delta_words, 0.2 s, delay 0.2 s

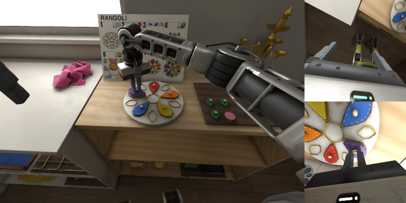R -67 335 401, 0 100 0, -88 0 -48, 12. L -258 120 120, 0 100 0, 98 0 17, 110. Base. Head -10 46. Camera 383, 0 72 69, 100 0 0

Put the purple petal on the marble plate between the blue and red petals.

R down 3 away 1 tipaway 0 close 12 L right 0 B500500500 E501500
